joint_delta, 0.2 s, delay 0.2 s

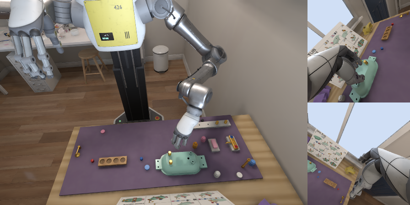R joints 96 55 -52 107 -103 100 -111, 555 -90 569, 0 0 -100, 100 0 0, 104, tips 9 -10 133, 25 112 135, 7 113 135, -11 113 131. L joints 14 50 -29 116 47 -55 4, 577 271 136, 7 -5 -100, -77 63 -9, 32, tips 15 -26 134, 26 -75 135, 7 -75 135, -11 -44 71. Torso joints 842. Base. Camera 947 163 780, -69 1 -72, 6 100 -5

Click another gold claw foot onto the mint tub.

R500499499499499500499500 L358555595557459530572500t500500500m500500500r500500500 B500500500
